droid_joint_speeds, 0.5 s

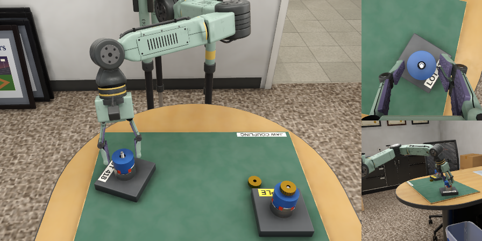R joints -39 103 89 98 -82 -84 104, 825 -67 103, 36 11 -93, 28 -96 0, 65. Torso joints 561. Base. Camera 1368 136 674, -76 -8 -64, -9 100 -1

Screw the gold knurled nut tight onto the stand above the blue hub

[0.01, 0.18, -0.09, -0.24, -0.23, -0.28, -0.32, 0.56, -0.001, 0.000, 0.000, 0.000]
